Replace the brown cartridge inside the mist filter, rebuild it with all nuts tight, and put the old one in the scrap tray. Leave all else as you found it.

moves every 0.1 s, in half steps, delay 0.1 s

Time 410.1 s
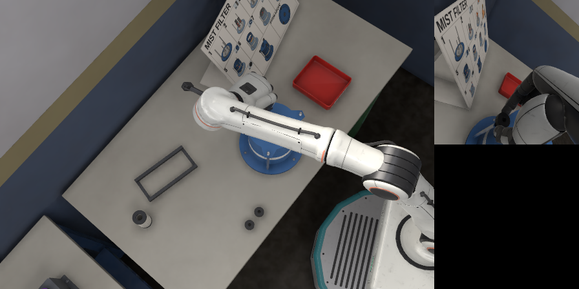C571 R492812383500600500568499573011t522544676i522589679m509564589r485561579l469559572e568745312

R502498499500482500500
R502498501500472500500
R502498501499470502500
R502496501499470502500
R502496499500468500500
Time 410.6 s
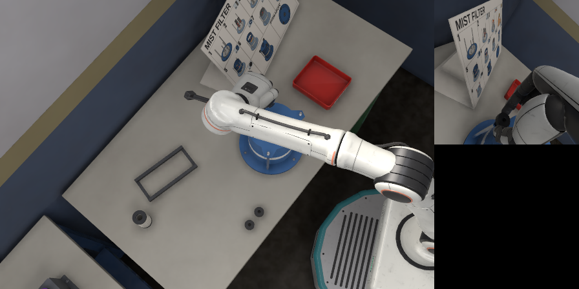C571 R492812383501600500549500587011t522544676i522589678m509564589r485561579l469559572e575740309

R501496498502468501500
R502496499501470502500
R502496501499468502500
R502496501499466502500
R502496499501466502500
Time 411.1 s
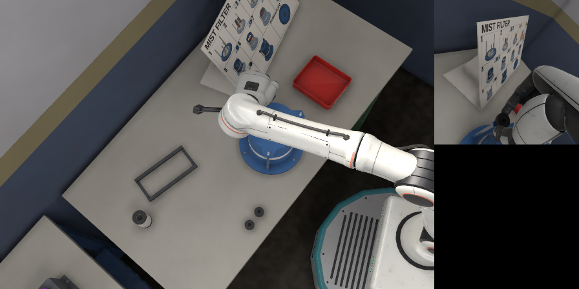C571 R492812383501600500519500598011t522544676i522589678m509564589r485561579l469559572e583735305

R502496499501466502500
R501496498499466502500
R502496499499466502500
R504494499501466502500
R504494499502464501500t499509498
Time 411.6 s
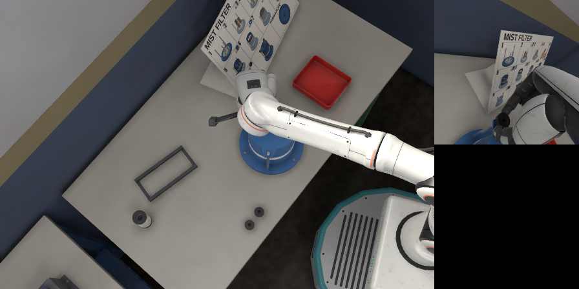C571 R492812383501600500486500599011t522544676i522589678m509564589r485561579l469559572e592731303

R502496501500464500500
R502494501499462502500
R502496499499462502500
R504496499499462502500
R504496499499464502500
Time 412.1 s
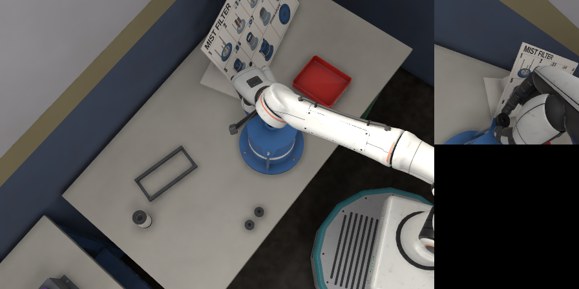C571 R492812383502600501452500588011t521544676i522589678m509564589r485561579l469559572e598729302

R504496499499468502500
R502496501499472502500
R502496501499474502500
R504496499498474501500
R502496499498474501500
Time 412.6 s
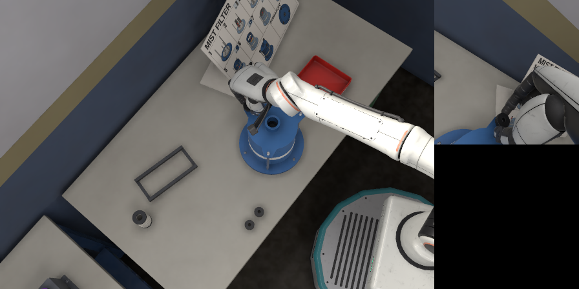C571 R492812383501600501429500571011t522544677i522589679m509564589r485561579l469559572e601728302

R502496501499474502500
R502496501499476502500
R502496499499476502500
R502496499498472499500
R502496501498462499500
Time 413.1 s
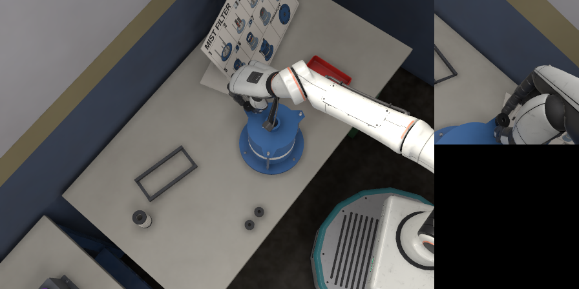C571 R492812382501600501414500551011t522544677i522589678m509564589r485561579l469559572e601729304

R502496501498454501500
R502496499498450501500
R502496501498448501500
R502496501498450501500
R502498499498458499500
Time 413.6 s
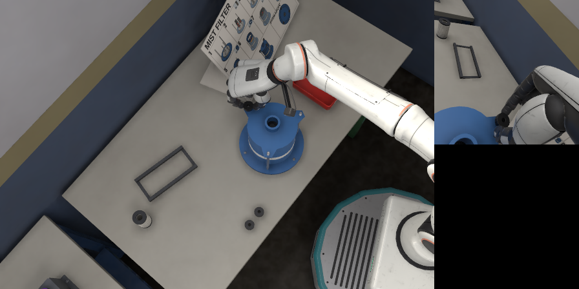C571 R492812383500600502400500506012t522544677i522589678m509564589r485561579l469559572e597732312

R502498499498464499500
R501498498498464499500
R502498499498464499500
R502498499496464499500
R502498499496464499500
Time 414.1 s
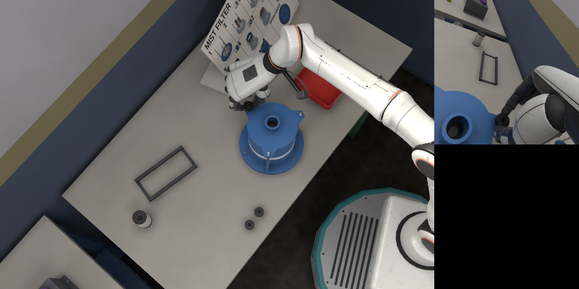C571 R493812383500600502404500472012t522544677i522589678m509564589r485561579l469559572e591736320

R502498499498466499500
R501498498498468499500
R501498498499468498500
R501498498499468498500
R503500497496468499500
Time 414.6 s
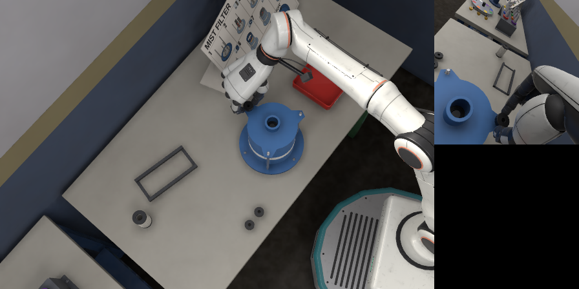C571 R493812383499600502417501444012t522543677i522588678m509564589r485561579l469559572e585742327

R503500497496468499500
R501500498499470498500
R501500496499478498500
hold
R503498497499498498500
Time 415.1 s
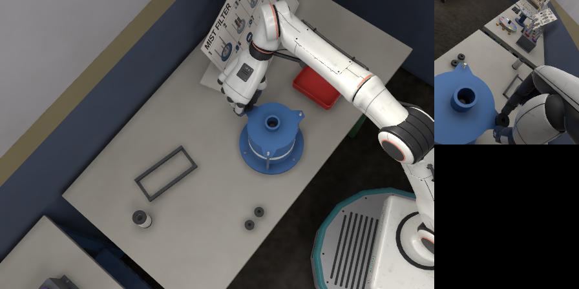C571 R493812383499600501432500427012t522543677i522588678m509564589r485561579l469559572e580748333

hold
R502498499500500500500
hold
R502496499
hold
hold
R502494499
hold
R502498499
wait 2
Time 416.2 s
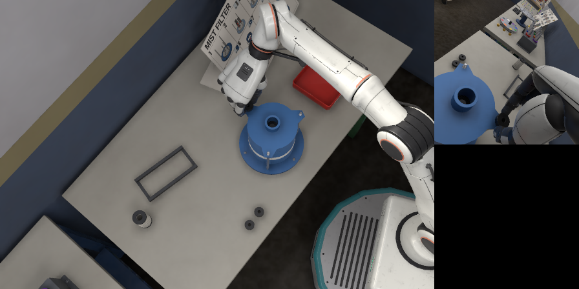C571 R493811383499600501432500427013t522543677i522590679m509564589r485561579l469559572e580748333

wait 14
Rt500505499i500495499
Rt501500500i500499500
Rt500499500i500501500
Rt500498500i500501500
Rt500498500i500502500
Rt500497500i500502500
Rt500498500i500503499
Rm500500503r500499502l500499502
Ri500501500m500501506r501495505l501497507
Rm500499506r500499507l501498505
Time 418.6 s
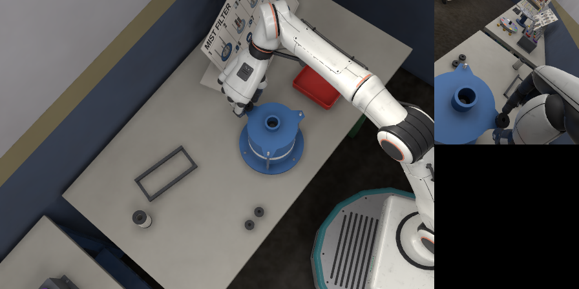C571 R493811383499600501432500427018t521540677i522594678m509564591r485560580l469559573e580748333

Rm499498510r500499505l502497505
Rm499498508r500502506l501499506
Ri499499499m499501505r500501505
Rm500500503r500501504l500501504
Rm500500503r500499502l500500502
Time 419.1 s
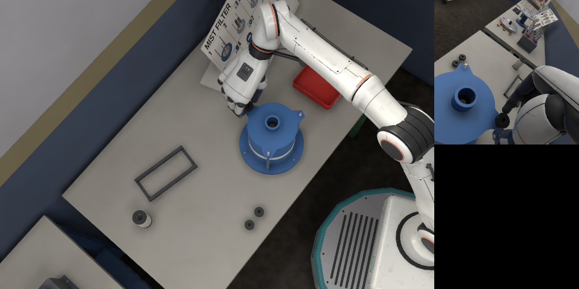C571 R493811383499600501432500427017t521540677i522594678m509563602r486559590l470555583e580748333

Rr500499502l500500502
Rm500500502
Rr500499502
Rm500500501
Rr500499501
R501498498500508500500
R501498498500520500500
R502498499500528500500
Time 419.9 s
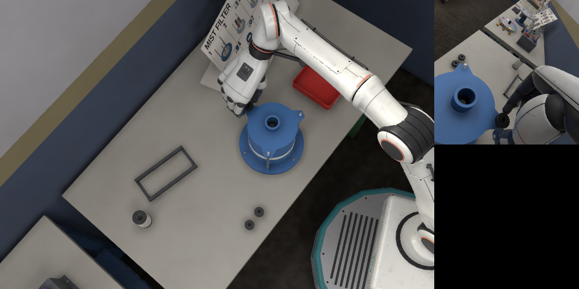C571 R493812383500600501429500430017t521540677i521594678m509562605r486557594l470556585e581746332

R503498497501532502500
R502498499501532502500
R502496499502532501500
R502496499502532501500
R501496496501532502500
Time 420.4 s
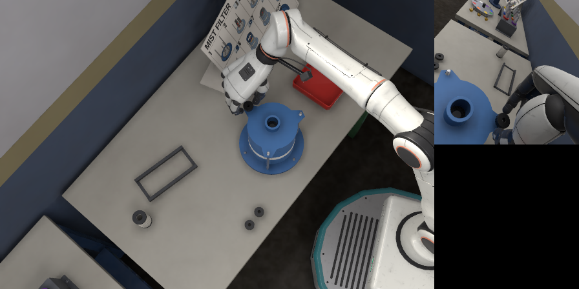C571 R493812383500600501411501454017t521540677i521594678m509562605r486557594l470556585e587739324

R503498497501534502500
R503498497501534502500
R502496499502534501500
R502496499502536501500
R501498496502538501500
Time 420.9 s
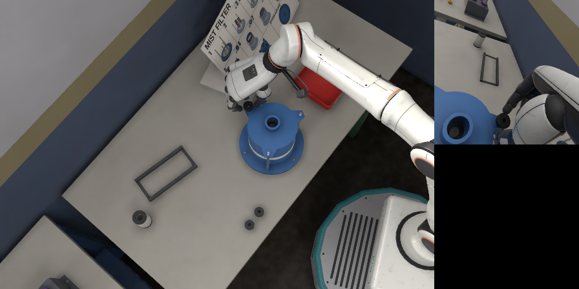C571 R493812382501600501401501485017t521540677i521594678m509562605r486557594l470556585e594734316

R501498496502538501500
R502496499504540501500
R502496499504540501500
R502496499502538501500
R501498498502538501500
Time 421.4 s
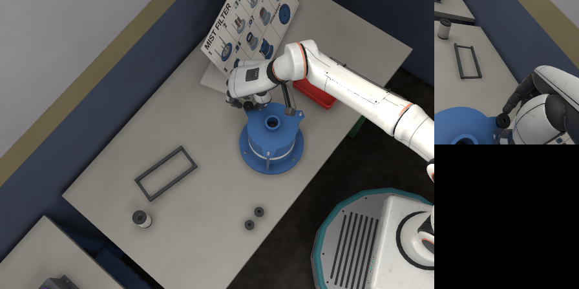C571 R492812382501600501403500523017t521540677i521594678m509562605r486557594l470556585e599730308

R501498498502536501500
R501498498502536501500
R502498499502536501500
R502498499502532499500
R502498499502526499500
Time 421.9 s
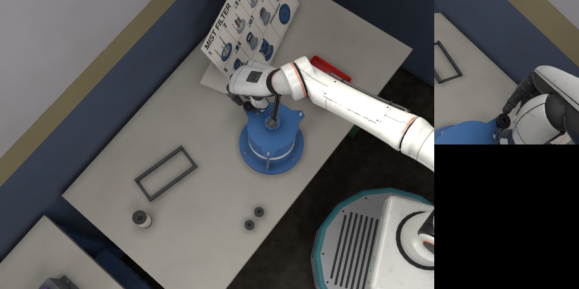C571 R492812382500600500417500555017t521540677i521594678m509562605r486557594l470556585e601729303

R501498498502524499500
R502498499502526499500
R502498499500526500500
R502498501500524500500
R502498501501524498500
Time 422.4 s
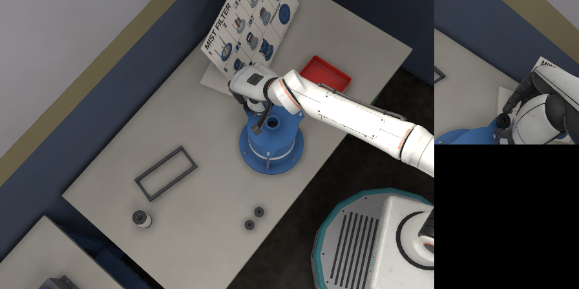C571 R492811382500600500433500574017t521540677i521594678m509562605r486557594l470556585e601728302

R501500498501528498500
R501500498502534499500
R501498498502534499500
R502498501501534498500
R502500501501534498500
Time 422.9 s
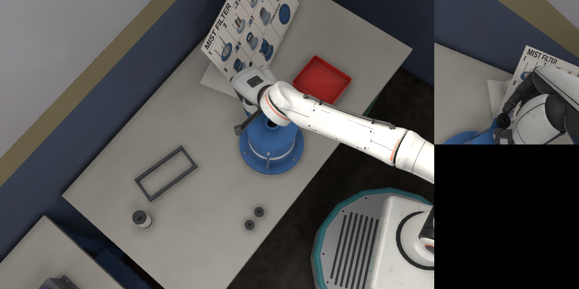C571 R492811382500600501457499590017t521540677i521594678m509562605r486557594l470556585e597729301

R502500501501534498500
R501498498501536498500
R502498499500536500500
R502500499501536498500
R502500499501536498500
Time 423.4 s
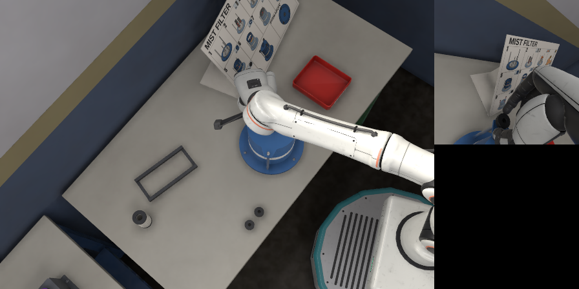C571 R492811383500600501490499600017t521540677i521594678m509562605r486557594l470556585e591731303

R501500498499534498500
R501500498499534498500
R502500501499534498500
R502500499498532499500
R502500499500532500500
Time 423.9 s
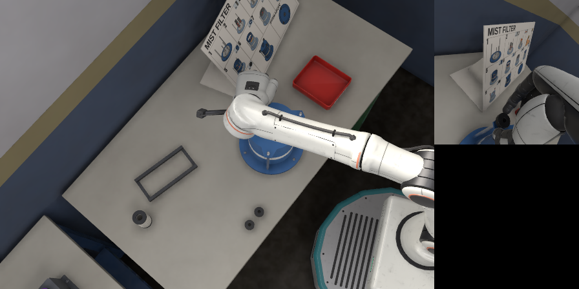C571 R492811383501600500524499597017t521540677i521594678m509562605r486557594l470556585e582735306

R502500499501532498500
R501500498499530498500
R502500499498530499500
R502500501498530499500
R502500501499530498500
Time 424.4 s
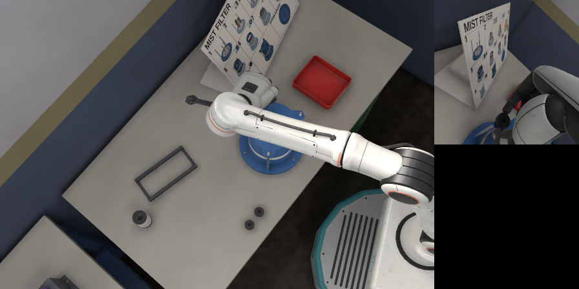C571 R492811383500600501552500586017t521540677i521594678m509562605r486557594l470556585e573741309

R502500499499530498500
R502500499498526499500
hold
hold
R502498501500500500500
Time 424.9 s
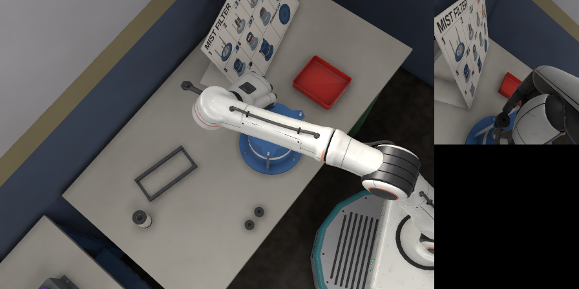C571 R492812383501600500568500573017t521540677i521594678m509562605r486557594l470556585e567745312

hold
R502498501
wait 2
Rt500502500
Rt500505500i500496500
Rt500505500
Rt500505500i500496500
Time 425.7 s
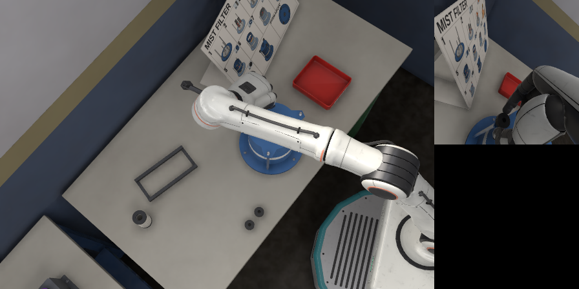C571 R492811383501600500568500573013t522543677i521592678m509562605r486557594l470556585e567746312

Rt499500500i500499500
Rt500504499i500497499r500500499l500500499
Rt500507498i501493498m500500496r500500496l501500497
Rt501510497i501490497l501501496
Ri501491498m500500495r500500496l501501496
R502498501t501510498i501491498m500500495r500500496l501501496
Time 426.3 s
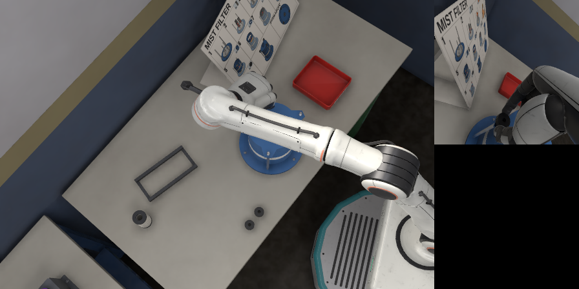C571 R492812383501600500568500573010t522545676i522590678m509562601r486557590l470556581e567746312

Rr500500496
Rm500500496r500501496l500501497
Rt501510497m500500496r500501496l500501497
hold
Rm500500496r500501496l500501497
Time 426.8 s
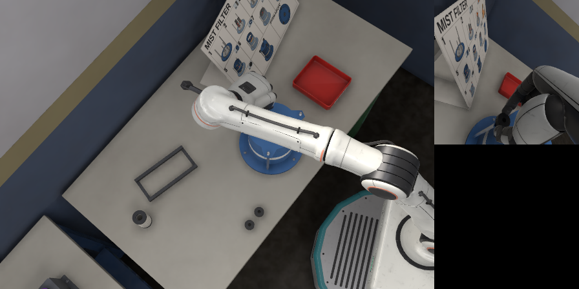C571 R492811383501600500568500573010t521545677i522590678m509562594r486558584l470558576e567746312

Rm500500496l500501497
hold
Rm500501497r499502498l500501498
hold
hold
hold
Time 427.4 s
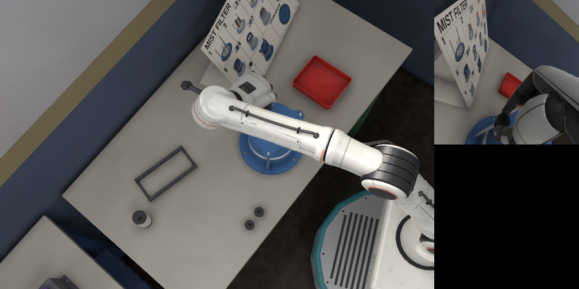C571 R492812383501600500568500573011t521545676i522590678m509563589r486560580l469560572e567746312

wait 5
R502498501500496500500
R504498501500484500500
R504498499500474500500
R502498499500470500500
R502498499500470500500
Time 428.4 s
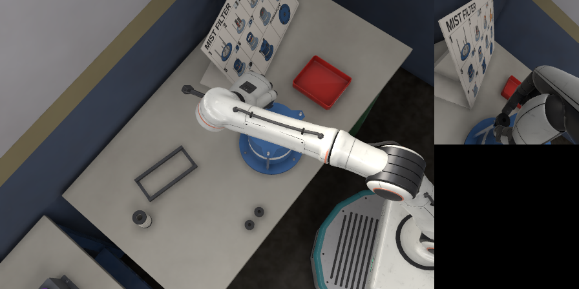C571 R492812383501600500557499582011t522544676i522589678m509563589r486560580l469560572e572742310

R502498499501470502500
R502498499501470502500
R502496499500468500500
R502496499500468500500
R502496499499468502500
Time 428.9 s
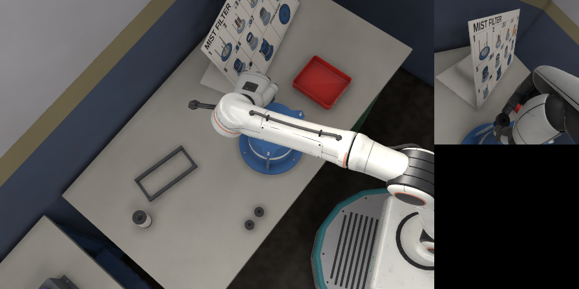C571 R492812383502600500530499595011t522545676i522590678m509563589r486560580l469560572e581736306

R502496499501468502500
R502498499501466502500
R502496499499466502500
R502494499499466502500t499509498m500501500r500501499
R502496499499466502500
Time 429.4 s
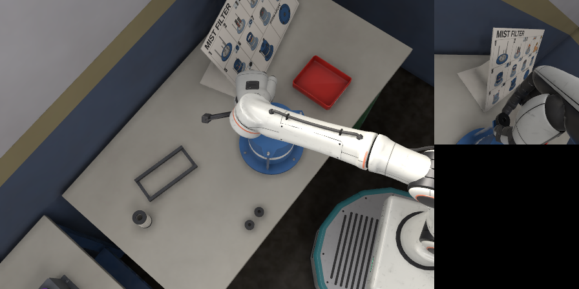C571 R492811383502600500499500600010t522545676i522590678m509563589r486560580l469560572e590732303

R502496499499466502500
R502496499501464502500
R504496499501460502500
R504496499499460502500
R502496499499460502500
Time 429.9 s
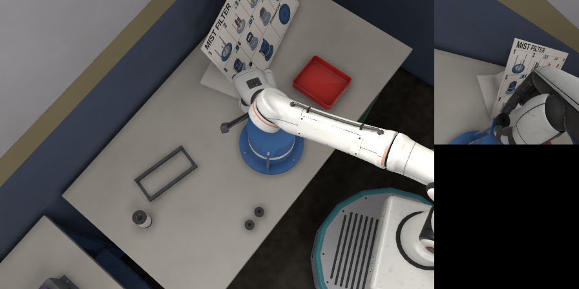C571 R492811382502600501463500593011t522545677i522590678m510564589r486561579l469560572e597729302

R502496499499460502500
R504496499499466502500
R504496499499472502500
R502496499499474502500
R502496501499474502500
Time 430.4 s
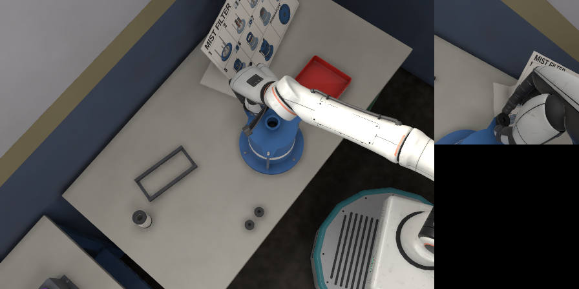C571 R492811382501600502435500576011t522545676i521590678m510564589r486561579l469560572e601728301

R502496501499476502500
R502496499500476500500
R502496499498474499500
R502496501498474501500
R504496501499474502500
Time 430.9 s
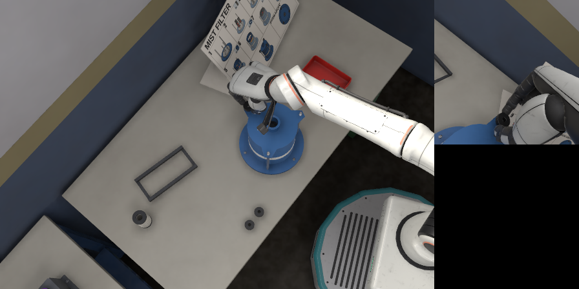C571 R492811382501600502419500558011t522545677i522590678m510564589r486561579l469560572e601728303

R504498499500466500500
R502500499498456499500
R502500501498452501500
R504498501498452501500
R502498499498452501500
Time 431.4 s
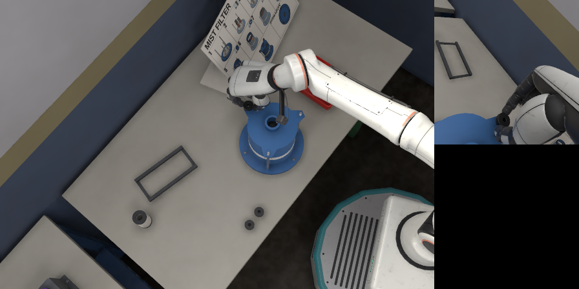C571 R493811382500600503403500524011t521545676i522590678m510564589r486561579l469560572e599730308

R502500499498456499500
R502500499496462499500
R502500499496464499500
R502500501498464499500
R502498499498464499500
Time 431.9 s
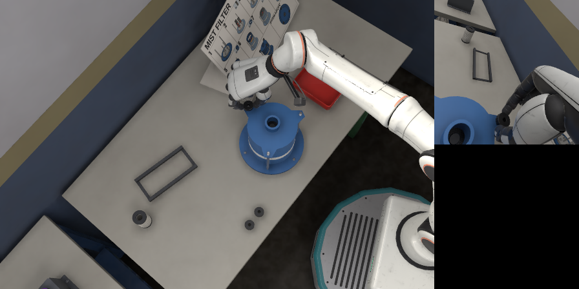C571 R493811382500600503401500485011t521545676i522590678m510564589r486561579l469560572e593734317

R502498499496464499500
R502500499496464499500
R502500499498466499500
R502500499498468499500
R502498499499468498500
